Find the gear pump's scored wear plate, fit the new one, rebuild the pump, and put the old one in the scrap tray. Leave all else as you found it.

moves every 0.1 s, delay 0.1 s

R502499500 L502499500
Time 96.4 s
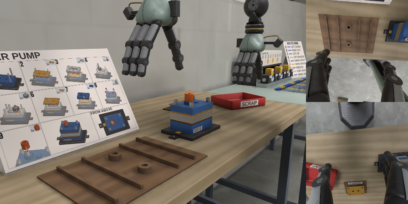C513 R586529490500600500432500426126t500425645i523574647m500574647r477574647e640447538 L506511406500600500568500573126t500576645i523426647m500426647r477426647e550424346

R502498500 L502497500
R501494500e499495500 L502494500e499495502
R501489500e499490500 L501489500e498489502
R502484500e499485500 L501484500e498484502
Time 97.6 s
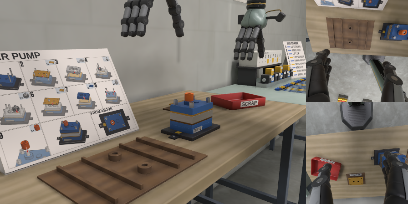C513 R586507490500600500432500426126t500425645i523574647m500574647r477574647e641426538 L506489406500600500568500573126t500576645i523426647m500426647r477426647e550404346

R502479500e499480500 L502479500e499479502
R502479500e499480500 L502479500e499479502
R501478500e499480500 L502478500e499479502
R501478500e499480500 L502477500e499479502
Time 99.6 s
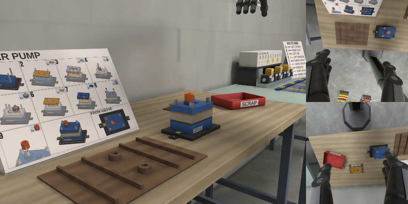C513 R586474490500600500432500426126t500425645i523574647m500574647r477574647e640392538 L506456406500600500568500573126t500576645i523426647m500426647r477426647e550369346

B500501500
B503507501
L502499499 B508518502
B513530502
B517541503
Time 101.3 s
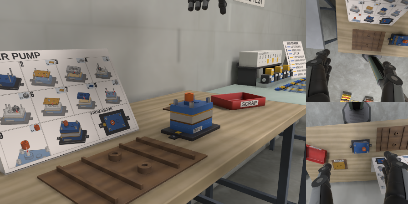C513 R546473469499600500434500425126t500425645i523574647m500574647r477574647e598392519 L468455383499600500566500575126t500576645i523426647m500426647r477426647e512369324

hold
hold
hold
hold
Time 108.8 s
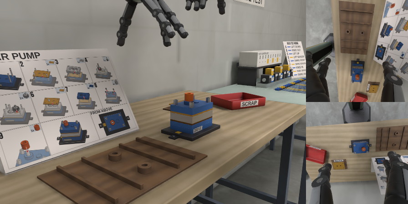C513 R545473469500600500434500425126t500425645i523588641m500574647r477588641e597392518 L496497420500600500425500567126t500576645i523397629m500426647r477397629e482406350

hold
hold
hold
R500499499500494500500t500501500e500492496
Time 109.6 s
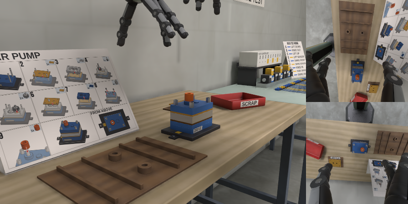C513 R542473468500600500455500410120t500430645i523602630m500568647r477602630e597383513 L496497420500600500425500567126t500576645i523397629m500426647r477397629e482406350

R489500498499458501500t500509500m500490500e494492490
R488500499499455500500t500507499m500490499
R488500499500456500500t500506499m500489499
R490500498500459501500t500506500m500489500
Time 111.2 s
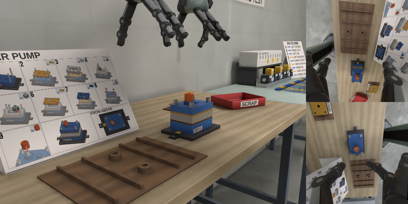C513 R532505465501600499575499434042t500464644i523602630m500524645r477602630e581396506 L496497420500600500425500567126t500576645i523397629m500426647r477397629e482406350

R502545500i500501499r500501499
R501535499
R502527500i500503498r500503498
R502520501500500501500i500503497r500503497
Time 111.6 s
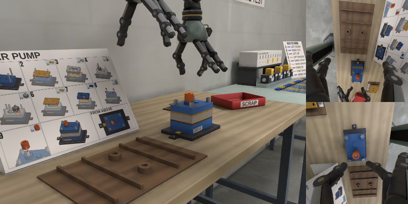C513 R532523465501600499575499434045t500467645i523600631m500530646r477600631e577407505 L496497420500600500425500567126t500576645i523397629m500426647r477397629e482406350

R502514501i500502498r500502498
R502508501
R502506501
R501504500
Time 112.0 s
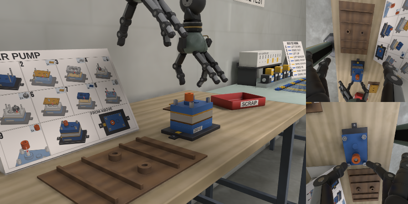C513 R532529466500600499575499434045t500467645i523602629m500530646r477602629e576411505 L496497420500600500425500567126t500576645i523397629m500426647r477397629e482406351

R501502500
hold
hold
hold
hold
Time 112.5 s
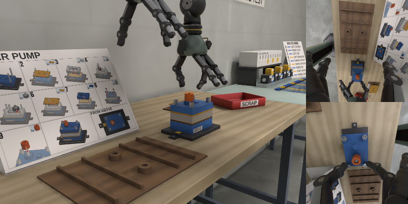C513 R532530466500600499575500434045t500467645i523602629m500530646r477602629e576411505 L496497420500600500425500567126t500576645i523397629m500426647r477397629e482406351

R502499500
hold
R502498500
hold
R502499500
hold
R501503500
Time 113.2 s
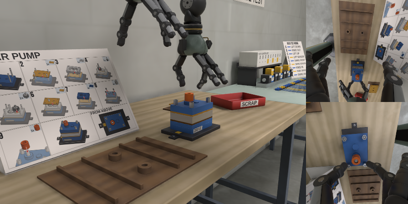C513 R532530466500600499575500434045t500467645i523602629m500530646r477602629e576411506 L496497420500600500425500567126t500576645i523397629m500426647r477397629e482406351

R499508499
R498511499
R499512500
R500511500
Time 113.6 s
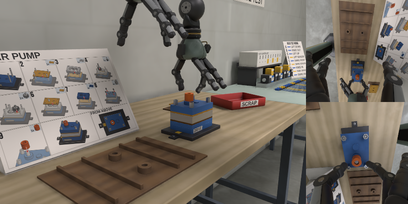C513 R531534466500600499575499434045t500467645i523602629m500530646r477602629e575415504 L496497420500600500425500567126t500576645i523397629m500426647r477397629e482406351

R501509500
R502507500
R502504500
R502503501
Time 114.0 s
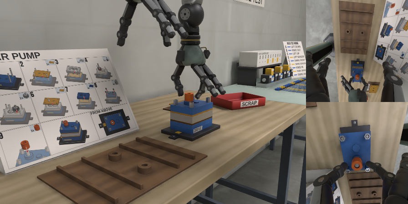C513 R531538465500600499575499434045t500467645i523602629m500530646r477602629e574417504 L496497420500600500425500567126t500576645i523397629m500426647r477397629e482406351

R501502501e498499497
Re498499497
R501499500
hold
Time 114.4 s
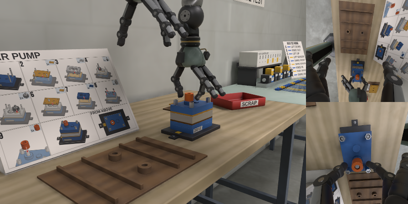C513 R531539466500600499575500434045t500467645i523602629m500530646r477602629e574417503 L496497420500600500425500567126t500576645i523397629m500426647r477397629e482406350

hold
Rt500503500m500497500
Rt500505500m500495500
hold
Rt500505500m500495500
Rt500505500m500495500
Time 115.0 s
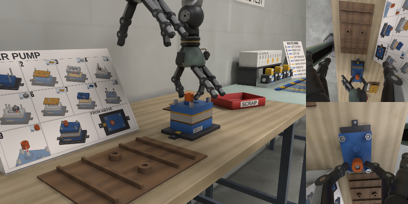C513 R531539466500600499575500434037t500471645i523602629m500526646r477602629e574417504 L496497420500600500425500567126t500576645i523397629m500426647r477397629e482406351

Rt500505500m500495500
Rt500504500m500495500
Rt500504500m500495500
Rt500504500m500501500
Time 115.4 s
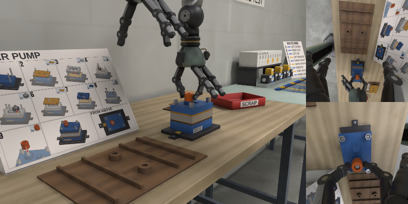C513 R531539466500600499575500434026t500477645i523602629m500520647r477602629e574417504 L496497420500600500425500567126t500576645i523397629m500426647r477397629e482406351

Rt500504500m500501500
Rt500502500m500495499
Rt500504498i500496504m500488496r500496504
Ri500494505m500487496r500494505
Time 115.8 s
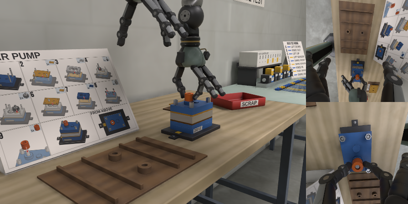C513 R531539466500600499575500434022t500479645i523602630m500519646r477602630e574417504 L496497420500600500425500567126t500576645i523397629m500426647r477397629e482406351

Rt500505498i500494505m500490497r500494505
Rt500506498i500494505r500494505
R501495500i500494505m500491498r500494505
R502489500t500505499i500493505m500492498r500493505
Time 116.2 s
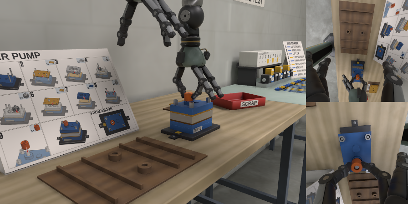C513 R531538466500600499575499434017t500481644i523595636m500516646r477595636e574417504 L496497420500600500425500567126t500576645i523397629m500426647r477397629e482406351

R502482500
R503478501m500491497
R507479503i500496502r500496502
R514486505i500495503r500496503
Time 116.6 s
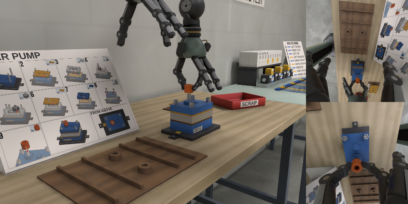C513 R532530466500600499575500434019t500479645i523588640m500516646r477588640e576411506 L496497420500600500425500567126t500576645i523397629m500426647r477397629e482406351

R521492509t500506498i500495503r500495503
R527497513i500495502r500497502
R533499516i500497501r500500499e518493517
R540498518i500497501m500489496r500500499e525494523
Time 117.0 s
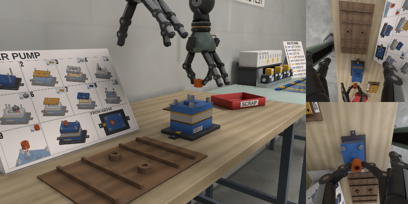C513 R543528472500600499575500434022t500478645i523582643m500518647r477584643e584407513 L496497420500600500425500567126t500576645i523397629m500426647r477397629e482406351

R544498519i500496502r500499500e532505529
R545500519r500495502e536510530
R545505519e539518530
R544512520r500495502e543528530
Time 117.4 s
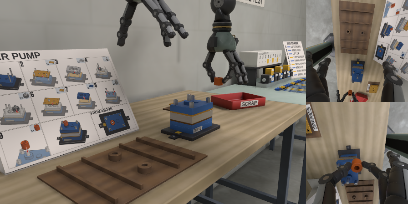C513 R562528480500600499575500434022t500478645i523578645m500518647r477581644e600411526 L496497420500600500425500567126t500576645i523397629m500426647r477397629e482406350

R539522518e539532524
R531531516e528530515
R522538511e522537510
R512541505e512541503
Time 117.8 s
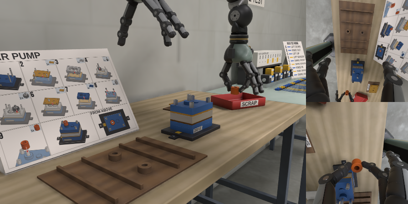C513 R575541487500600499575499434022t500478645i523578645m500518647r477578645e614426534 L496496420500600500425500567126t500576645i523397629m500426647r477397629e482405350

R505538501t500508498m500488496e503533499
R502531500m500486495e504530498
R501522500t500510497m500484494e505524498
R502516499
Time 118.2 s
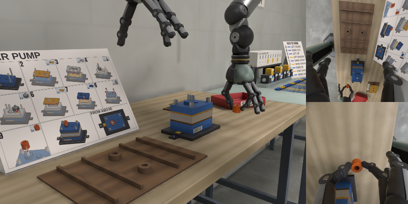C513 R576556487500600499575499434021t500478645i523578645m500518647r477578645e616439533 L496497420500600500425500567126t500576645i523397629m500426647r477397629e482406350

R502510499
R502506499
R501503500
R501502500
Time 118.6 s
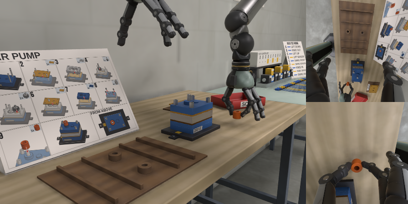C513 R577559487500600499575499434021t500478645i523578645m500518647r477578645e616442533 L496497420500600500425500567126t500576645i523397629m500426647r477397629e482406350

R501501499
hold
hold
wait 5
R500505499
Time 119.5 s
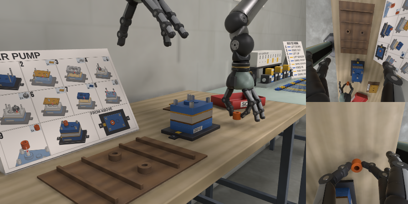C513 R577560487500600499575500434021t500478645i523578645m500518647r477578645e616442533 L496497420500600500425500567126t500576645i523397629m500426647r477397629e482406350

R500510499
R501509499
R501506499
R502504500
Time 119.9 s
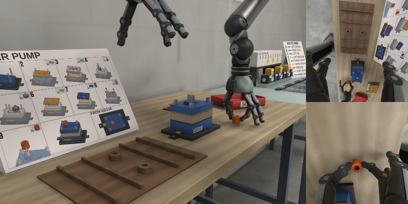C513 R577563487500600499575500434021t500478645i523578645m500518647r477578645e615444532 L496497420500600500425500567126t500576645i523397629m500426647r477397629e482406350

R502503500
R502502499
R501502499
Rt500511496m500483493
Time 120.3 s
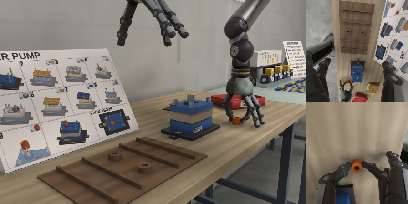C513 R577565487500600499575500434021t500479645i523578645m500517646r477578645e615446532 L496497420500600500425500567126t500576645i523397629m500426647r477397629e482406350

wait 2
Rt500505498m500491497
Rt500500501m500500501
Rt500499500m500501500
hold
Rt500499500
Rt500499500m500501500
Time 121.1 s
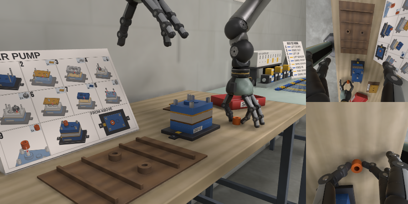C513 R577565487500600499575500434025t500477645i523578645m500519647r477578645e615446532 L496497420500600500425500567126t500576645i523397629m500426647r477397629e482406351

Rt500495500i500502499m500505500r500502499
Rt500490500i500513493m500511500r500512494
Rt500490500i500518489m500511500r500517491
Rt500494500i500518488m500507500r500514492
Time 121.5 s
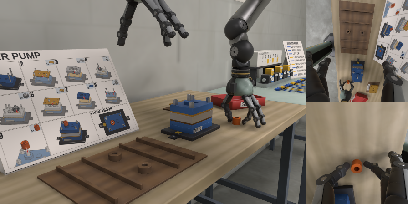C513 R577565487500600499575500434041t500469645i523589640m500528647r477589640e615446532 L496497420500600500425500567126t500576645i523397629m500426647r477397629e482406350

Rt500498500i500512491r500511492
Ri500508494
R501495499r500507494
R502488499i500502498r500507494
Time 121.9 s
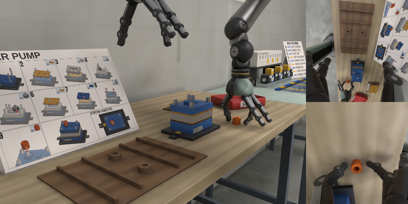C513 R577565487500600499575500434046t500467645i523601630m500531647r477597634e615446532 L496497420500600500425500567126t500576645i523397629m500426647r477397629e482406350

R501479500r500504496
R500470501i500501499r500502498
R500463501i500504497
R501458500e503473505
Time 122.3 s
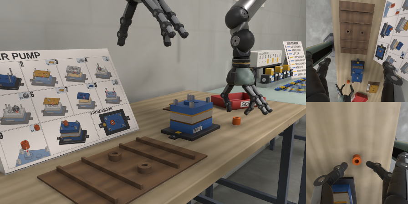C513 R577552487500600499575500434046t500467645i523601631m500531647r477602630e618438534 L496497420500600500425500567126t500576645i523397629m500426647r477397629e482406350

R500458499500502500500i500502498e501470504
R498461497500506500500e499474502
R495468495500512499500e495483499
R493475496500520499500e494489498
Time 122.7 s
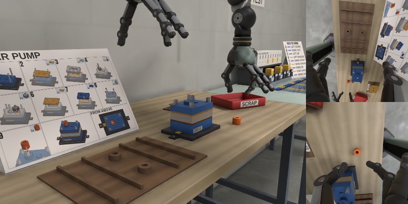C513 R575535486500600499568500427046t500467645i523603629m500531647r477602630e618427535 L496497420500600500425500567126t500576645i523397629m500426647r477397629e482406351

R491485495500526500500e493494499
R490493495500530500500
R488497493500535500500
R486499493500539500500
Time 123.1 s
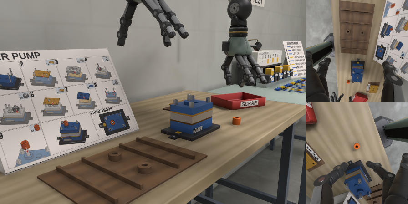C513 R570531484499600500529500404046t500467645i523603629m500531647r477602630e614427534 L496497420500600500425500567126t500576645i523397629m500426647r477397629e482406350

R485500492500542500500
R486499492500543500500e485506493
R486499492500543500500e485504493
R485499492500543500500e481496491
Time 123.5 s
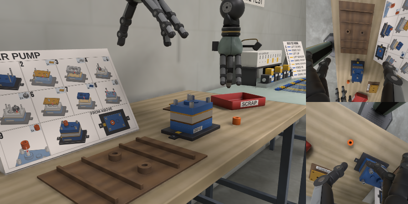C513 R563531481500600500465500406046t500467645i523603629m500531647r477602630e608429531 L496497420500600500425500567126t500576645i523397629m500426647r477397629e482406351

R485499491500544500500e480495490
R483499492500543500500e484503491
R483500491500544500500e486507492
R485500491500544501500e482498489
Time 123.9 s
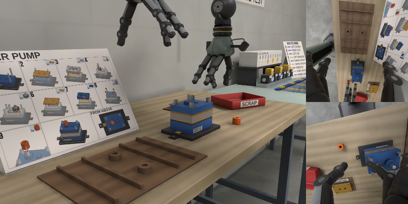C513 R555531478500600500415500448046t500467645i523603629m500531647r477602630e600429527 L496497420500600500425500567126t500576645i523397629m500426647r477397629e482406351

R486500492500540501500e484497490
R487498493500536500500e488502492
R491499494500531500500e492506494
R493500495500524501500e494506495
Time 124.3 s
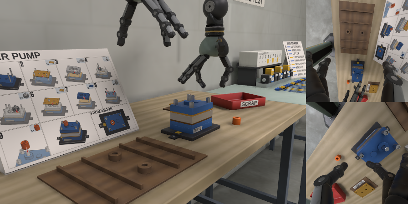C513 R549531475500600501400500501046t500467645i523603629m500531647r477602630e594429524 L496497420500600500425500567126t500576645i523397629m500426647r477397629e482406350

R495501497500517501500
R497501498500511500500
R499501499500506500500
R501503500
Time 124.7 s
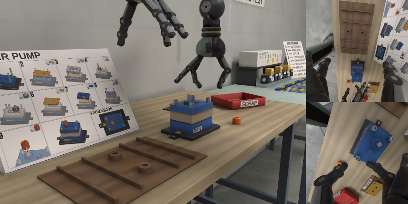C513 R547532474500600501402500520046t500467645i523603629m500531647r477602630e593431522 L496497420500600500425500567126t500576645i523397629m500426647r477397629e482405351

R502503500
R501502500
R501501500
hold
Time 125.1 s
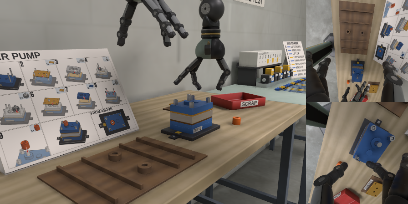C513 R547533474500600501402500520046t500467645i523603629m500531647r477602630e593432522 L496497420500600500425500567126t500576645i523397629m500426647r477397629e482405351

hold
hold
R501506500500501500500t500504500m500496500
R501513499t500507500m500493500
R502515499500501501500t500510500m500490500
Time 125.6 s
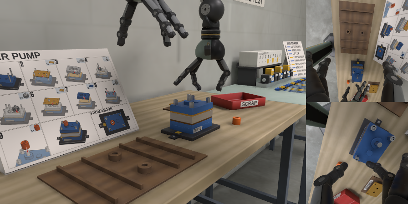C513 R547535474500600501402500521042t500469645i523603629m500529647r477602630e592434522 L496497420500600500425500567126t500576645i523397629m500426647r477397629e482405351

R502514500t500503499i500499501m500496499
R502511500t500508498i500496503m500488497r500497503
R502507499t500502500i500499500m500498500r500501500
R502504499t500501500i500501499
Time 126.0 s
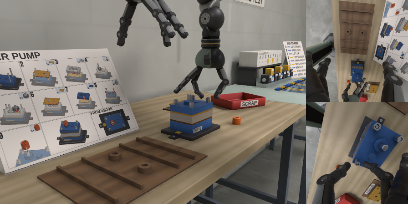C513 R547541474500600501402499521024t500477644i523600631m500519645r477601630e593438521 L496497420500600500425500567126t500576645i523397629m500426647r477397629e482405351

R501502500t500507499i500499501m500492498r500499501
R501501500t500500501i500501499m500500501r500501499
Rt500501500m500499500
Rt500500501m500504502
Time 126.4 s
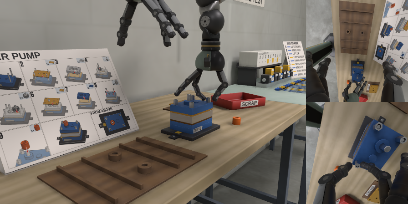C513 R547542474500600501402499521019t500479644i523601630m500516646r477601631e592438521 L496497420500600500425500567126t500576645i523397629m500426647r477397629e482405351

Rr500502498
Rt500508500i500501499m500496501r500503497
Rm500490497
hold
Rt500503500m500490496r500503497
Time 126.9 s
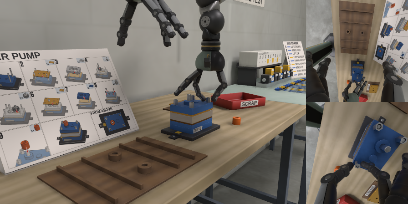C513 R547542474499600501402499521011t500485645i523603628m500514646r477601630e592438521 L496497420500600500425500567126t500576645i523397629m500426647r477397629e482405351

Rt500502500m500490496
Rt500503500
Rt500505500
Rt500506499
Rt500506499
Rt500506498
Rt500506497
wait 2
R502498500500491500500
